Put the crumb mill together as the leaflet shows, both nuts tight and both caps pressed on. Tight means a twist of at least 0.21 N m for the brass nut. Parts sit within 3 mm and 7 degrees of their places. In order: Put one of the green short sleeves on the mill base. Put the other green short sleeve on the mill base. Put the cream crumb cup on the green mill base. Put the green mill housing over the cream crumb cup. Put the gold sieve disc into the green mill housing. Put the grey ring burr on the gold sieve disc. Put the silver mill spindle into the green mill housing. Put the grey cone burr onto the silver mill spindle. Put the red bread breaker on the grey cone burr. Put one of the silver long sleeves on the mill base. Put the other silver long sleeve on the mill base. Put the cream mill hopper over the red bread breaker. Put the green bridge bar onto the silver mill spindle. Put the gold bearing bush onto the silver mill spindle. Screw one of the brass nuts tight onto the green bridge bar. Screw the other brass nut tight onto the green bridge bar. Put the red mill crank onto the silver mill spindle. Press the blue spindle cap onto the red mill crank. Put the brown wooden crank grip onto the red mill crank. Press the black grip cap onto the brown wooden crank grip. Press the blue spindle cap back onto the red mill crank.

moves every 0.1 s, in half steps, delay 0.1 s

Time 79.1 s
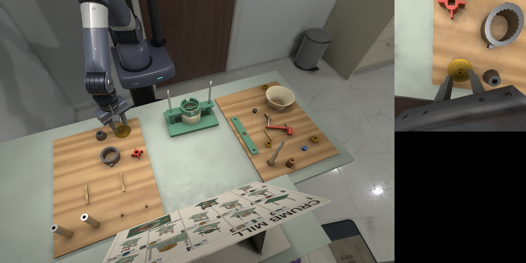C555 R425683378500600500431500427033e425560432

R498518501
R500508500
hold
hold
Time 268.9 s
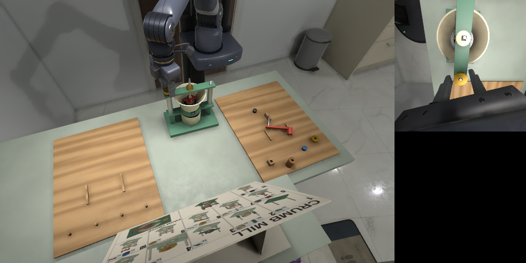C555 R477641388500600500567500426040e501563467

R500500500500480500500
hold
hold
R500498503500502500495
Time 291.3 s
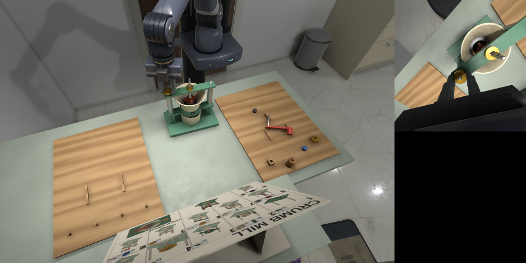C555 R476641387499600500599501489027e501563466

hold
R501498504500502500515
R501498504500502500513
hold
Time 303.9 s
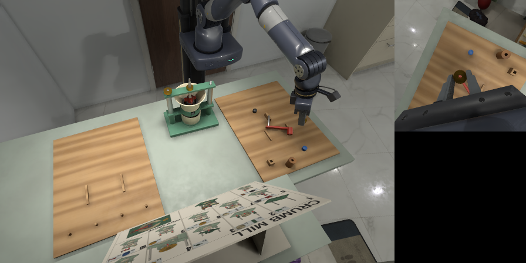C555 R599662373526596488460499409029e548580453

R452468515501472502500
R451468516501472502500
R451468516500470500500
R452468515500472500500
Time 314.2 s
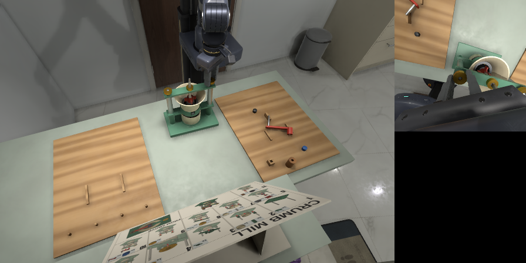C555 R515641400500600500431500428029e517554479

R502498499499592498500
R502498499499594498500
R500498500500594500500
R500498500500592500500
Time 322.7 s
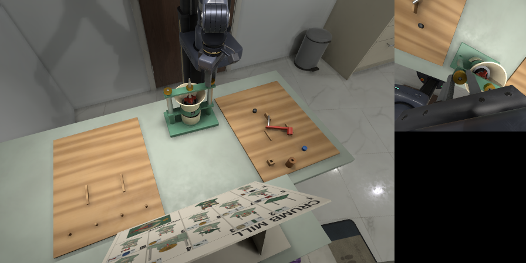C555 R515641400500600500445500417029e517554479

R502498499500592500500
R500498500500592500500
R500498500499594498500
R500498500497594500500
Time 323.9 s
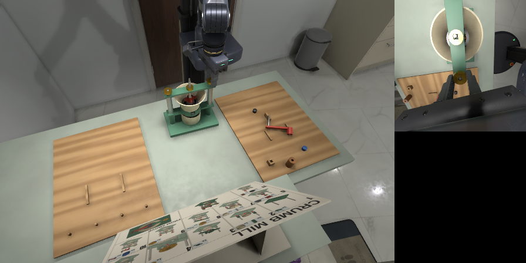C555 R515641400500600500467500595029e517554479

R498498501500592500500
R498498501500592500500
R498498501500594500500
R498498501500594500500
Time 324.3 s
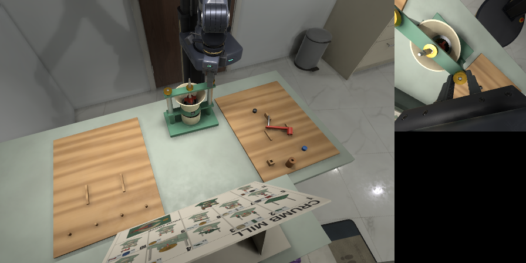C555 R515641399500600500537500593029e516554479

R498498501500592500500
R498498501500594500500
R498498501500590500500
R498496501500572500500
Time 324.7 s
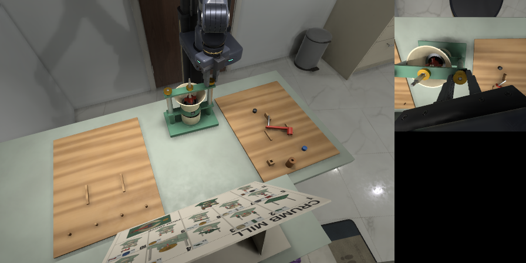C555 R515641399500600500588500547029e516554479

R498496501500552500500
R498496501500528500500
R498496501500508500500
hold
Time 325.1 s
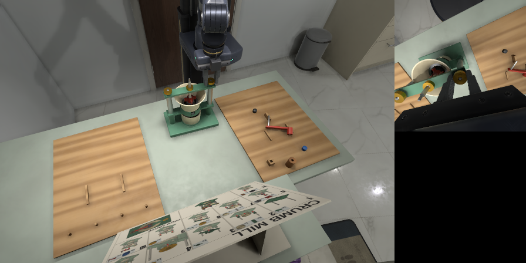C555 R515641399500600500597500524029e517554479

hold
R498496501500500500514
R498496501500500500511
hold
hold
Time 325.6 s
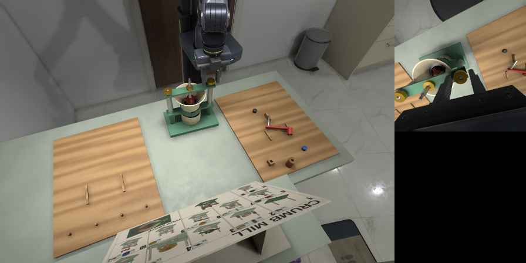C555 R515641399500600500597500524040e516554479

R501502502
hold
R500502500500488500500
R498502501500466500500
R500500503500440500500
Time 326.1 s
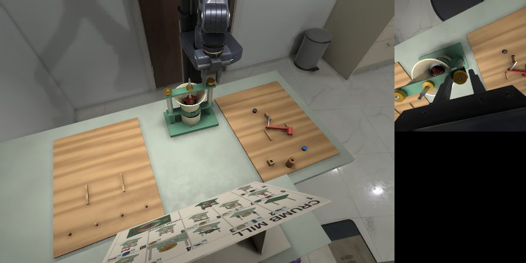C555 R515641399500600500596500528040e517554479

R500498503500414500500
R498498501500398500500
R500498500500396500500
R500500500500396500500
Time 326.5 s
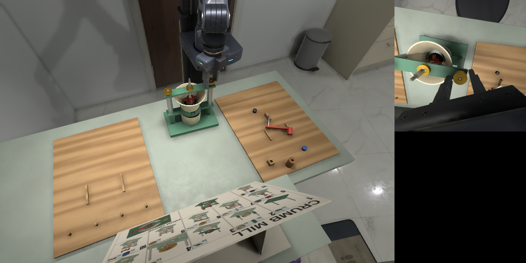C555 R515641399500600500563500577040e517554479

R498500501500394500500
R498498501500394500500
R498498501500394500500
R501498502500394500500
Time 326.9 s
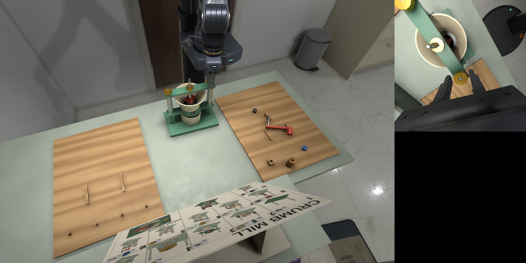C555 R515641399500600500488500599040e517554479

R501498502500392500500
R498500501500392500500
R498500501500394500500
R500500503500396500500
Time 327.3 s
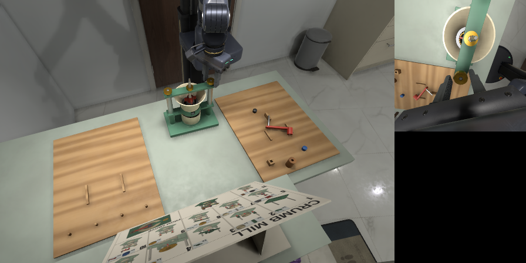C555 R515641399500600500419500559040e517554479

R500498503500394500500
R498498501500392500500
R500498500500394500500
R500500500500394500500
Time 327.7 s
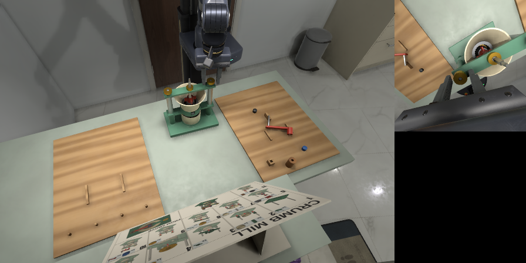C555 R515641399500600500402500482040e517554479

R498500501500394500500
R498498501500394500500
R500498503500394500500
R501500502498394501500
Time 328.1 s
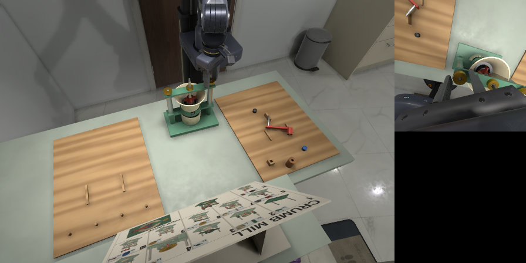C555 R515641399500600500445500417040e516554479

R500500500498394501500
R498498501500392500500
R498500501500396500500
R498500501500396500500
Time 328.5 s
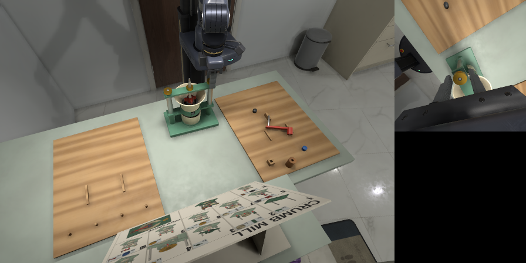C555 R515641399500600500533500406040e517554479

R501500502500394500500
R500500500500406500500
R498500501500426500500
R498498501500454500500
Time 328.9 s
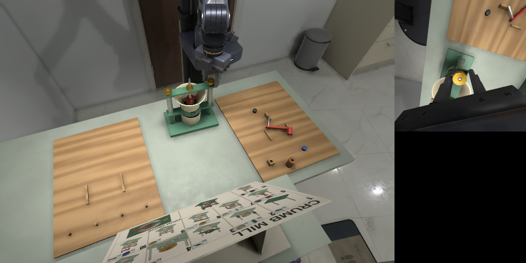C555 R515641399500600500584500447040e517554479

R498498501500480500500
hold
hold
R501500502500502500496
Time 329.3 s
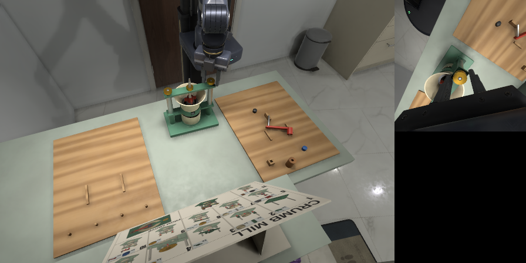C555 R515641399500600500594500466040e517554479

hold
R498498501500500500496
R498498501
R498500501499500498496
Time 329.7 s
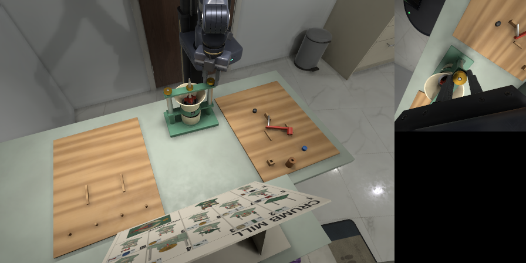C555 R515641399500600500594500465032e517554479

hold
R501498502500500500496
hold
R500498500500500500496
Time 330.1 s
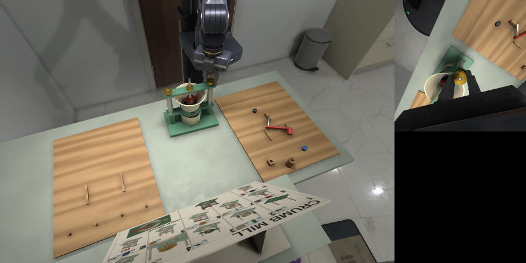C555 R515641399500600500594500465028e516554479

hold
R500498500498510501500
R500498500498530501500
R500498500500554500500
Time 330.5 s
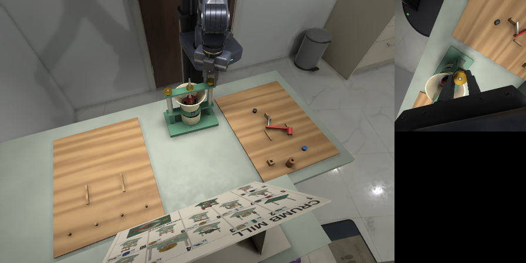C555 R515641399500600500591500460027e517554479

R500498500500574500500
R500498500500588500500
R500498500500594500500
R500498500500594500500
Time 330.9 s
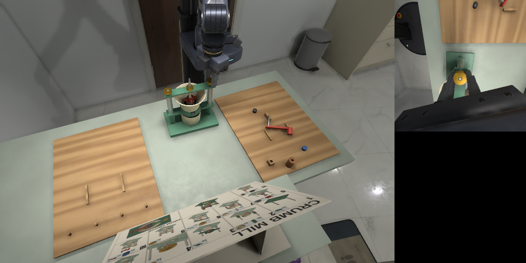C555 R515641399500600500554500416027e517554479

R500498500500592500500
R500498500500592500500
R500496500500594500500
R502496499500594500500
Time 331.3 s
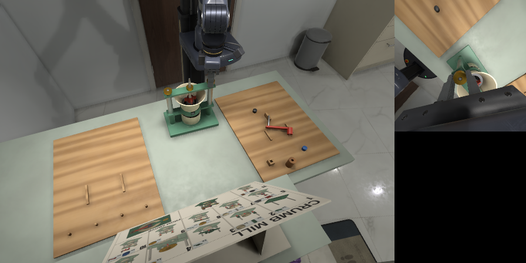C555 R515642399500600500486500401027e517554479

R502496499499594498500
R502496499499592498500
R502496499500592500500
R502496499500594500500
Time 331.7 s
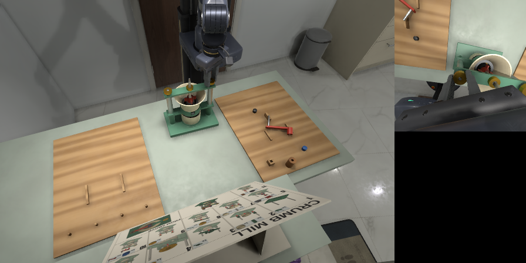C555 R515642400500600500425500434027e517554479

R500496500499594498500
R500498500499592498500
R500498500500594500500
R500498500500592500500
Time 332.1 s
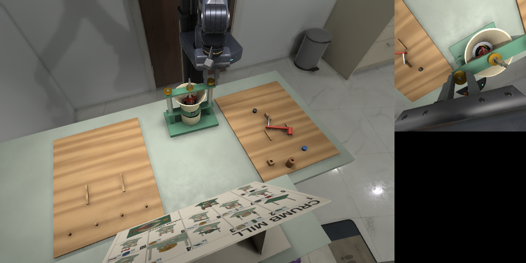C555 R515642400500600500400500499027e517554479

R499498498500594500500
R499498498498592501500
R499496498498594501500
R499496498500594500500
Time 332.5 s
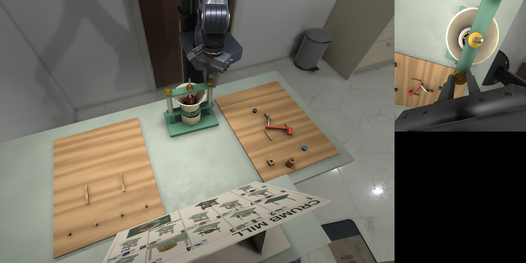C555 R515642400500600500424500564027e517554479

R499496498499594498500
R500498500498594501500
R500498500498594501500
R500498500499592498500
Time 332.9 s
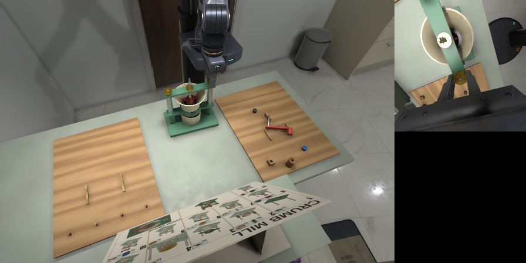C555 R515642400500600500485500599027e517554479

R500498500499592498500
R500498500500592500500
R500496500500594500500
R500496500500592500500
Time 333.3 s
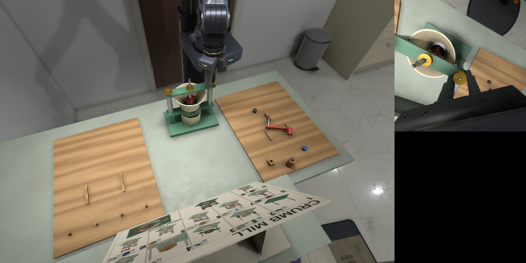C555 R515642399500600500553500585027e517554479

R500496500500592500500
R500496500500584500500
R500496500500564500500
R500496500500540500500
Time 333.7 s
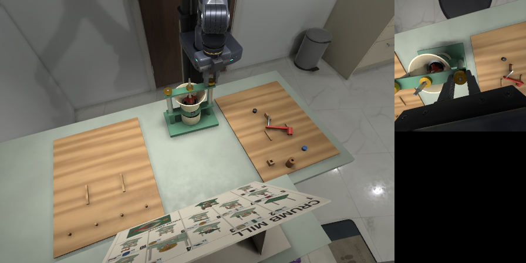C555 R515642399500600500594500535027e517554479

hold
R500494500500504500500
hold
hold
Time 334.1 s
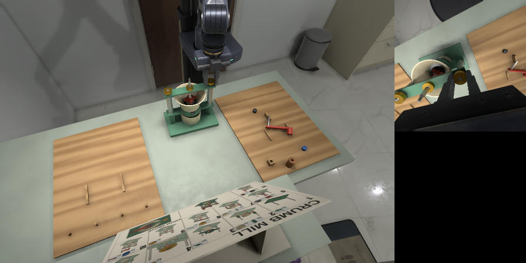C555 R515642399500600500597500523027e517554479

R500496500497500500515
R500496500497500500513
R500498503500498500500
hold
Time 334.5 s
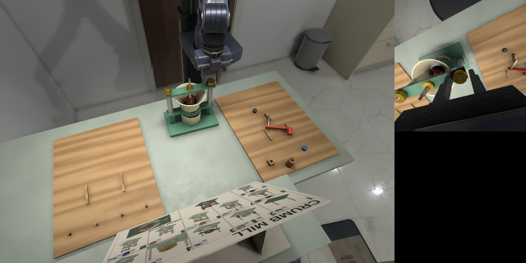C555 R515641399500600499597500523040e517554479

hold
hold
R500500500500488500500
R498500501500466500500
R498500501500440500500
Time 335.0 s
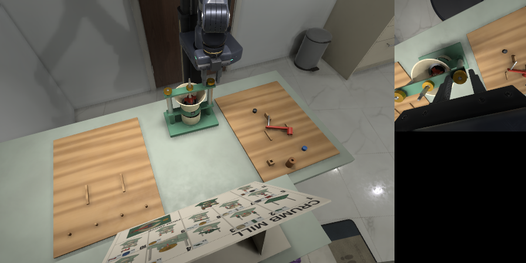C555 R515641399500600499596500527040e517554479

R498500501500414500500
R498500501500400500500
R498498501500394500500
R500498503500392500500
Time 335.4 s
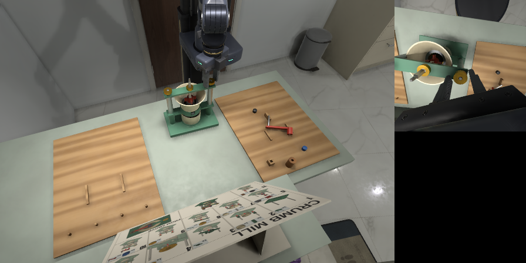C555 R515642399500600500564500577040e516554479

R501498502500396500500
R501500502500394500500
R498500501500394500500
R498500501500394500500
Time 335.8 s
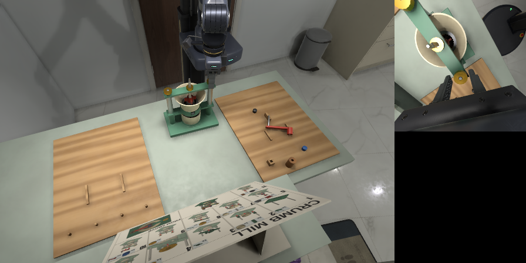C555 R515642399500600500477500597040e516554479

R498500501500394500500
R501500502500392500500
R501498502500396500500
R498498501500396500500
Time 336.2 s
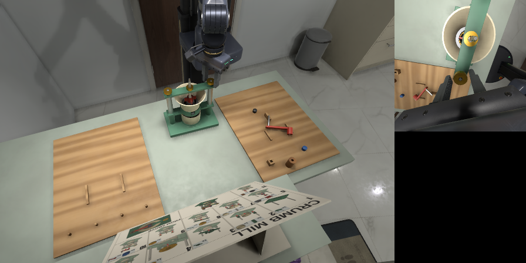C555 R515642399500600500419500559040e517554479

R498500501500394500500
R498500501500392500500
R498498501500394500500
R498498501500394500500
